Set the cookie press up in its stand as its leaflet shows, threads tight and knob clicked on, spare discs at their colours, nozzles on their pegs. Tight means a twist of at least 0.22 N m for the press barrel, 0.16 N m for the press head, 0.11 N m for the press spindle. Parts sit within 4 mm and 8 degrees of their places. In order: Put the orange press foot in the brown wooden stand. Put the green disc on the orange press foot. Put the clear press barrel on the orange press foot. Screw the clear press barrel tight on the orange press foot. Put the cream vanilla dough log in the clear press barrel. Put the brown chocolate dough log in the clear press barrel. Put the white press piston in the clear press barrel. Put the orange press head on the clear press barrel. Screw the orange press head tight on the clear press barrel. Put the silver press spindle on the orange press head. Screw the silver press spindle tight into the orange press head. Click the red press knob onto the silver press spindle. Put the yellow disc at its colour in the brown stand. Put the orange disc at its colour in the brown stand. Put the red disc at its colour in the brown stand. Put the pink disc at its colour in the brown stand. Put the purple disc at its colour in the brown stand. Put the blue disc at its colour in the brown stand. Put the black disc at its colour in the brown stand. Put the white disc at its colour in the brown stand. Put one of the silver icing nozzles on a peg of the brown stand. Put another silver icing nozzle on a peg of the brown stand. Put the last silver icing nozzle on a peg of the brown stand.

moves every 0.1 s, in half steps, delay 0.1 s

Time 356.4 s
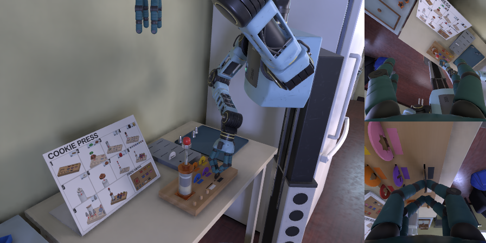C525 R538664494475591468579500439000t518494630i519507631m481505630r481495630e545592584 L474516443500600501502499600112t519566631i519434631m481434631r481566631e527497399

hold
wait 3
Ri499466476
Ri499466476
Rt501519490i499466476
Ri499466476
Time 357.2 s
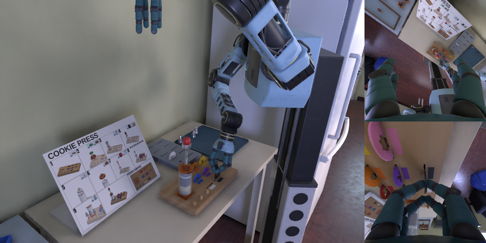C525 R538664494476592468579500439000t518494630i519507631m481505630r481495630e545592584 L474516443500600501502499600112t519566631i519434631m481434631r481566631e526497399

Ri499466476
Ri499466476
Ri499466476
R498500501i499466476
R498492501i499466476e491494501
R497488499i499466476
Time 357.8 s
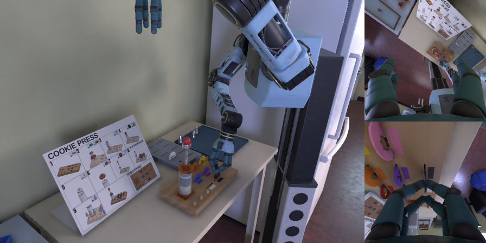C525 R538664494476592468579500439000t519494630i519507631m481505630r481495630e544592584 L474516443500600501502499600112t519566631i519434631m481434631r481566631e526497399

R500488500i499466476
R504490500i499466476
Ri499466476
Ri499466476
Ri499466476
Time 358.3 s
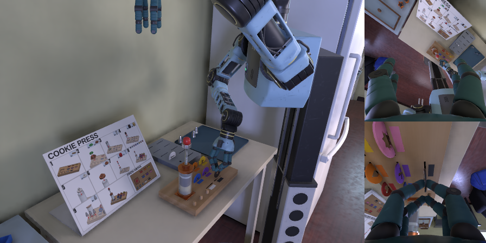C525 R538662494475592468579500439000t519494630i519507631m481505630r481495630e543591585 L474516443500600501502499600112t519566631i519434631m481434631r481566631e527497398

Ri499466476
Ri499466476
Ri499466476
Ri499466476
Ri499466476
Ri499466476
Ri499466476
Ri499466476
Ri499466476
Ri499466476
Ri499466475
Ri499466475
R499500503i499466476
R498502504i499466476
R498504504i499466475
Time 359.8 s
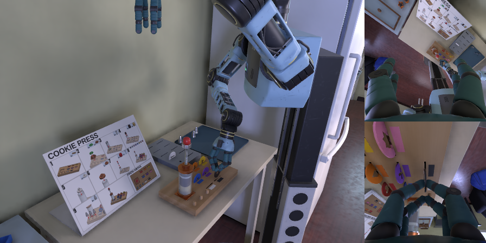C525 R538662494475592468579500439000t519494630i519507631m481505630r481495630e543591585 L474516443500600501502499600112t519566631i519434631m481434631r481566631e527497399

R500508500i499466475
R500512500i499466475
R502516499i499466475
R501512502i499466475
Ri499466476
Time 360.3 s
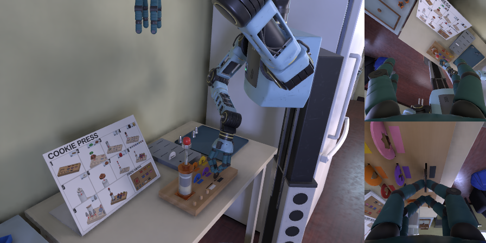C525 R537664494475591468579500439000t519494630i519506631m481505630r481495630e543591584 L474516443500600501502499600112t519566631i519434631m481434631r481566631e527497399

R501508502i499466476
Ri499466476
Ri499466476
Ri499466476
Ri499466476
Ri499466476
Ri499466476
Ri499466476
Ri499466475
Ri499466475
Ri499466475
Ri499466475
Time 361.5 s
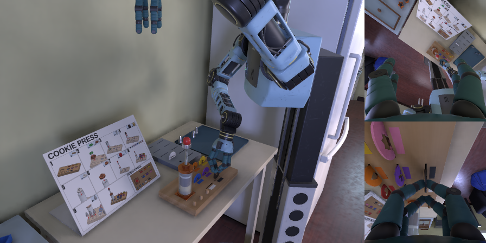C525 R537664494475592468579500439000t519494630i519506631m481505630r481495630e543591584 L474516443500600501502499600112t519566631i519434631m481434631r481566631e526497399

Ri499466475
Ri499466475
R498500501i499466475
R499492503i499466475
R500488500i499466475
R503488498i499466475
R506492499
R506496499
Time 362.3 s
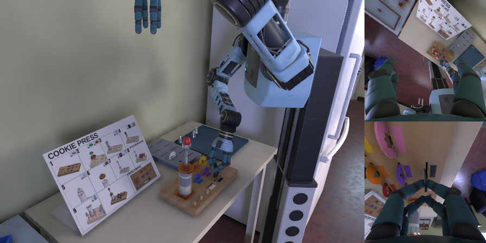C525 R537663494475592468579500439000t519494630i519506631m481505630r481495630e543591585 L474516443500600501502499600112t519566631i519434631m481434631r481566631e527497399

hold
hold
hold
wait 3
R506500499
R508502497
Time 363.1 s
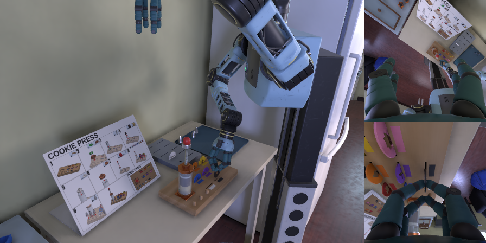C525 R537662494475592468579500439000t519494630i519506631m481505630r481495630e543591585 L474516443500600501502499600112t519566631i519434631m481434631r481566631e527497399

R508504497
R506506499
R504510500
R503514501
R501512502
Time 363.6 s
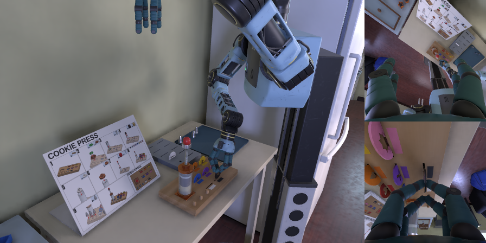C525 R538664494475592468579500439000t519494630i519506631m481505630r481495630e544592584 L474516443500600501502499600112t519566631i519434631m481434631r481566631e527497399

hold
R499508503
hold
hold
hold
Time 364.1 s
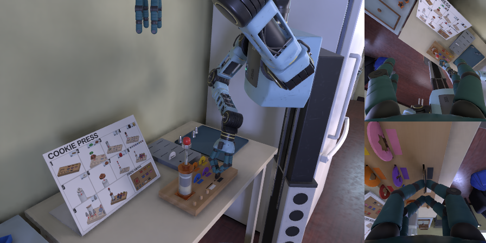C525 R538664494476592468579500439000t519494630i519506631m481505630r481495630e544592584 L474516443500600501502499600112t519566631i519434631m481434631r481566631e526497399

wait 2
R501500502
R501492502
R500488500
R500488500
hold
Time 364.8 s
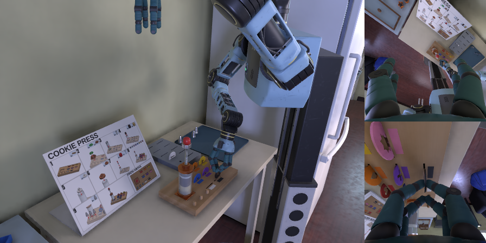C525 R538663494475592468579500439000t519494631i519506631m481505630r481495630e544591584 L474516443500600501502499600112t519566631i519434631m481434631r481566631e527497399

hold
R501498502
hold
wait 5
R502502499
R499506498
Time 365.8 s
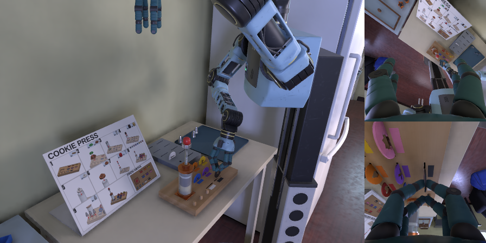C525 R538662494475592468579500439000t519494631i519506631m481505630r481495630e544591585 L474516443500600501502499600112t519566631i519434631m481434631r481566631e527497399

R499514498
R500518500
R502514499
R501510502
hold
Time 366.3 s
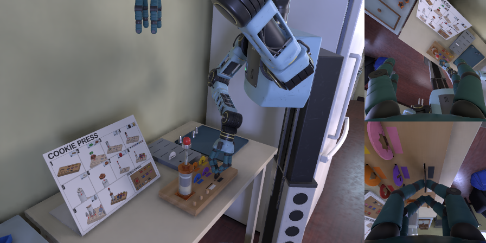C525 R538664494475591468579500439000t519494630i519506631m481505630r481495630e544592584 L474516443500600501502499600112t519566631i519434631m481434631r481566631e527497398

hold
hold
hold
hold
hold
R498500501
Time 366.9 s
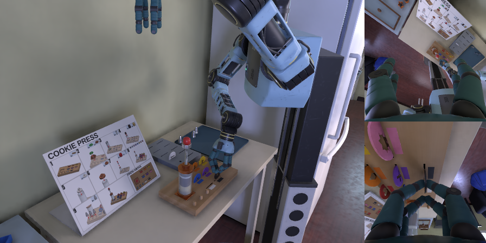C525 R538664494476592468579500439000t519494630i519506631m481505630r481495630e544592584 L474516443500600501502499600112t519566631i519434631m481434631r481566631e526497399

R498492501
R498488501
R500486500
R503490501
hold
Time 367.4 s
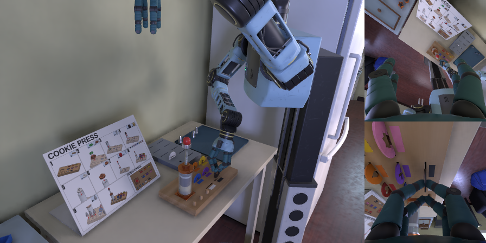C525 R537662494475592468579500439000t519494631i519506631m481505630r481495630e544591584 L474516443500600501502499600112t519566631i519434631m481434631r481566631e527497399

hold
R503498501
hold
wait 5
R504504502
R504508502
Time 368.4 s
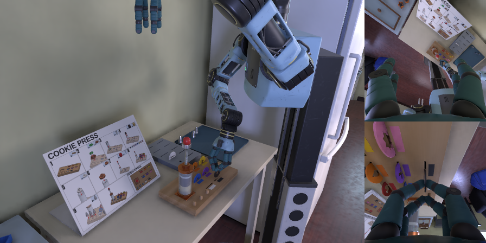C525 R538662494475592468579500439000t519494631i519506631m481505630r481495630e544591585 L474516443500600501502499600112t519566631i519434631m481434631r481566631e527497399

R504514502
R503514501
R503512501
hold
hold
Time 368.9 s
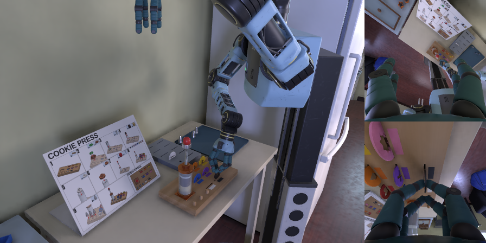C525 R538664494475591468579500439000t519494630i519506631m481505630r481495630e544591584 L474516443500600501502499600112t519566631i519434631m481434631r481566631e527497399

hold
hold
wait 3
R500498500
R500490500
R500486500
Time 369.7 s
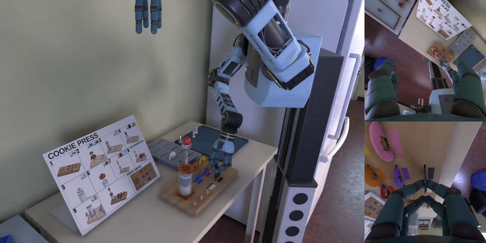C525 R538664494475592468579500439000t519494631i519506631m481505630r481495630e544591584 L474516443500600501502499600112t519566631i519434631m481434631r481566631e527497399

R502486499
R503490501
hold
hold
hold
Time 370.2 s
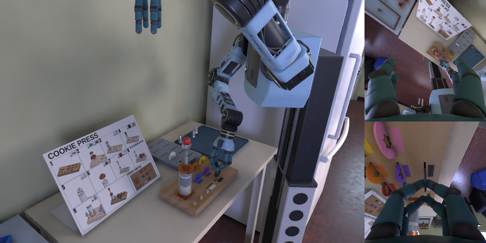C525 R538662494475592468579500439000t519494631i519506631m481505630r481495630e544591585 L474516443500600501502499600112t519566631i519434631m481434631r481566631e527497399

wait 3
R503504501
R503508501
R503514501
R503516501
R503514501
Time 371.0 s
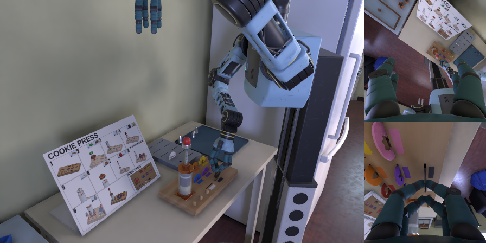C525 R538664494475592468579500439000t519494631i519506631m481505630r481495630e544591585 L474516443500600501502499600112t519566631i519434631m481434631r481566631e527497399

R501508502
hold
hold
hold
hold
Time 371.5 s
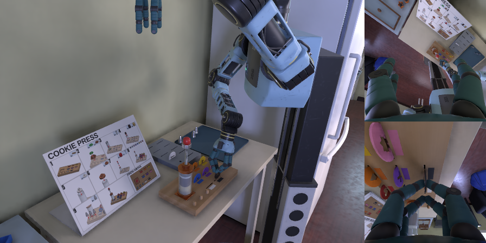C525 R538664494475592468579500439000t519494630i519506631m481505630r481495630e544591585 L474516443500600501502499600112t519566631i519434631m481434631r481566631e527497399

hold
hold
R501508502
R501512502
hold
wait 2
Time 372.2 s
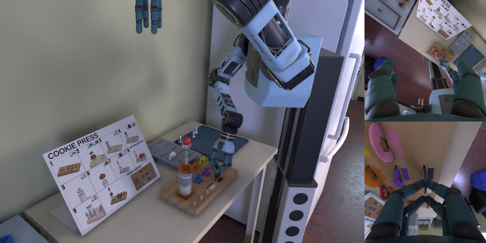C525 R538664494475592468579500439000t519494630i519506631m481505630r481495630e545592585 L474516443500600501502499600112t519566631i519434631m481434631r481566631e527497399

hold
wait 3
R498502501
R498492501
R499486498
R501484497
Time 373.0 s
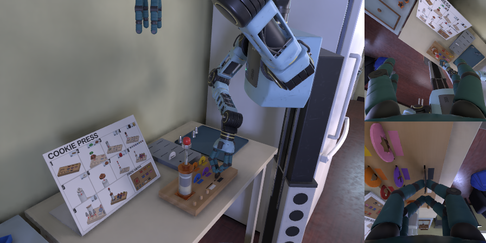C525 R538664495476592469579500439000t519494631i519506631m481505630r481495630e544592585 L474516443500600501502499600112t519566631i519434631m481434631r481566631e526497399

hold
hold
hold
hold
hold
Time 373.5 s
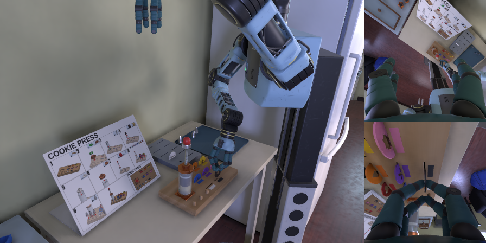C525 R538662494475592468579500439000t519494631i519506631m481505630r481495630e544591585 L474516443500600501502499600112t519566631i519434631m481434631r481566631e527497398

hold
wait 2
R502504499
R502508496
R502514496
R502516499
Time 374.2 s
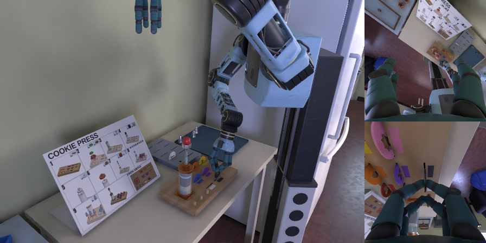C525 R538663494475592468579500439000t519494631i519506631m481505630r481495630e544591584 L474516443500600501502499600112t519566631i519434631m481434631r481566631e527497399

R502514499
hold
R503502501
hold
hold
hold
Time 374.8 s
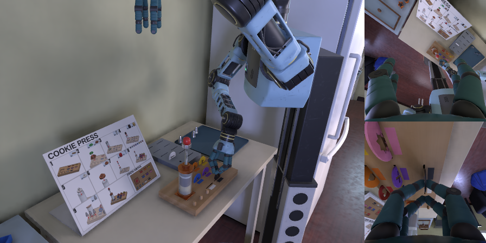C525 R538665494475592468579500439000t519494631i519506631m481505630r481495630e545592584 L474516443500600501502499600112t519566631i519434631m481434631r481566631e527497399

hold
hold
R503504501
R503506501
R503506501
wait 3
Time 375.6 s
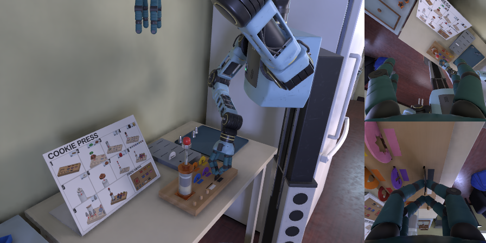C525 R538666494475592468579500439000t519494631i519506631m481505630r481495630e545592584 L474516443500600501502499600112t519566631i519434631m481434631r481566631e527497399

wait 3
R500508500
R500514500
R500512500
hold
R501502502
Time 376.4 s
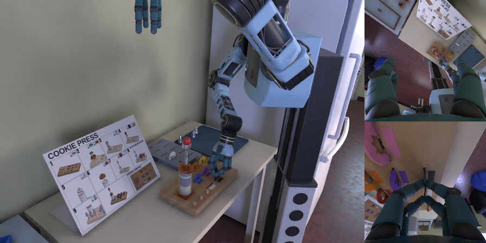C525 R538668494475592468579500439000t519494631i519506631m481505630r481495630e545593583 L474516443500600501502499600112t519566631i519434631m481434631r481566631e527497399

hold
hold
hold
Rt500510496i500481490m500485492r500515492
Rt500499500i500500501m500499500r500499500
Rt500498500i500502500m500502500r500498500
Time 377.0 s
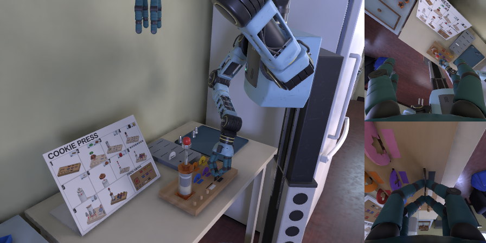C525 R538668494475592468579500439000t519493631i519507631m481505630r481495630e545593583 L474516443500600501502499600112t519566631i519434631m481434631r481566631e527497399

Rt500496500i500504500m500504500r500496500
Rt500491500i500509499m500509500r500492500
Rt500491500i500510499m500509500r500492500
Rt500494500i500507500
Ri500503500r500496501
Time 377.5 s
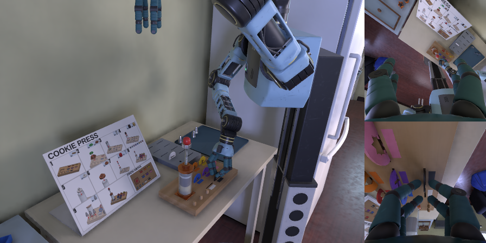C525 R538668494475592468579500439016t519484631i519516631m481514631r481486631e545593583 L474516443500600501502499600112t519566631i519434631m481434631r481566631e527497399

Rm500502500
Rr500498500
R503488501r500499500
R501464502
R497444502512500490500e467488492
R494432499535502473500
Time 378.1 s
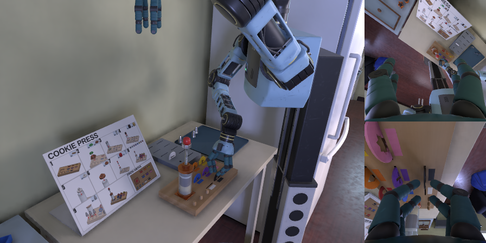C525 R538665494476592469579500439018t519483631i519517631m481516631r481483631e545592584 L474516443500600501502499600112t519566631i519434631m481434631r481566631e527497399

R495436496551500461500
R499448494551498461500
R503464493540498470500
R505480497
hold
